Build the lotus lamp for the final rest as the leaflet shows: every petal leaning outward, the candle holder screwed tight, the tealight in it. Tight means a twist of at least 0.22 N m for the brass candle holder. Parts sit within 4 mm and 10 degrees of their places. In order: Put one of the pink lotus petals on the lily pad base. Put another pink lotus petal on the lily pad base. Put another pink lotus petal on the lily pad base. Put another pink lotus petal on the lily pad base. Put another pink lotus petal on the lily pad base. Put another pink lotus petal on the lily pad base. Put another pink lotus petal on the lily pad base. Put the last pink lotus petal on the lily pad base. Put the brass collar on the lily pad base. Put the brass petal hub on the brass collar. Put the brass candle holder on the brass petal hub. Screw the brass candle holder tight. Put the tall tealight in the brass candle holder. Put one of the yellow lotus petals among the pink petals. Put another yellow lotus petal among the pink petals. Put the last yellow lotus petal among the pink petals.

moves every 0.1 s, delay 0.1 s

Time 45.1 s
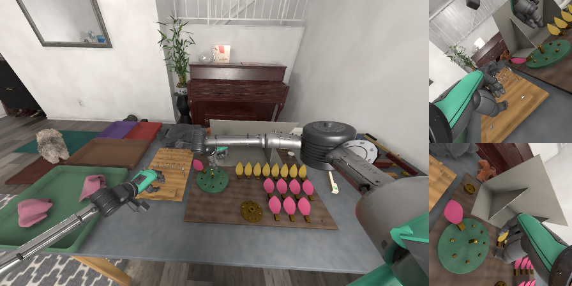C537 R509619367523597497531496595017t515524624i515570626m506543574r490540566l478539560e566554317 L445633349514591540468542415015t515469625i521438626m504438626r488438622l472435609e390582237

R529500484499483499500e543491487
R528500485499483499500e541490485
R527499485499483500500
R528500485499483500500
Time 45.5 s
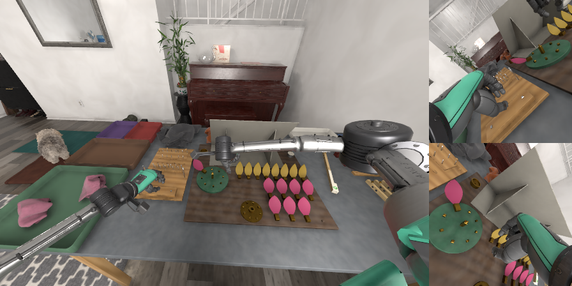C537 R521618360524597502506496600017t515524624i515570626m506543574r490540566l478539560e585550312 L445633349514591540468542415015t515469625i521438626m504438626r488438622l472435609e390581236

R528500486499483500500
R528501484499484500500
R529500483499484500500
R528500483500483500500
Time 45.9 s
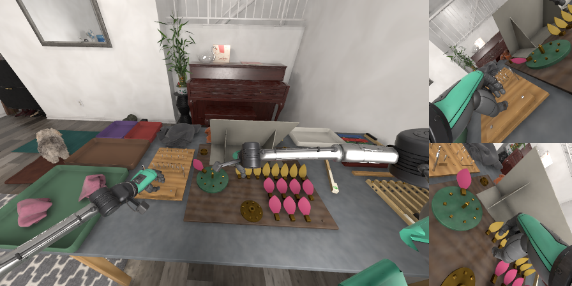C537 R535618353523597508477498597017t515524624i515570626m506543574r490540566l478539560e607547296 L445632349514591540468542415015t515469625i521438626m504438626r488438622l472435609e390581236

R528500484500483500500
R529500484499483499500
R529500484499483499500
R528500484500483500500
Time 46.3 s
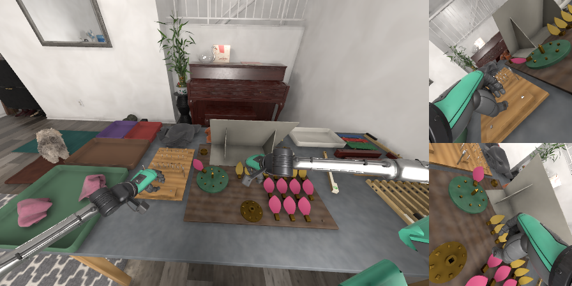C537 R545618347522597513456498590017t515524624i515570626m506543574r490540566l478539560e617546283 L445632349514591540468542415015t515469625i521438626m504438626r488438622l472435609e390581236

R528500484500483500500
R528500484499483500500
R528501485499483500500
R528501485499483500500
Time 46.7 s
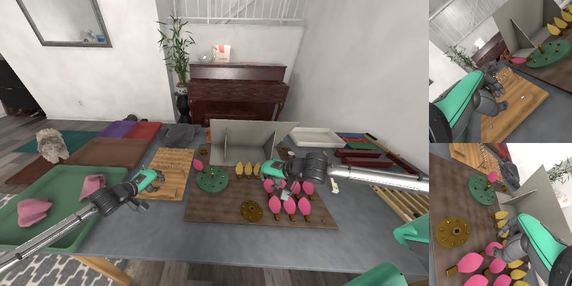C537 R557618340518597517434499575017t515524624i515570626m506543574r490540566l478539560e624543263 L445632349514591540468542415015t515469625i521438626m504438626r488438622l472435609e390581237

R528500484500483500500e504491465
R528499484500483499500e502490469
R529500484500483499500e500490474
R529500486500483499500e500493477
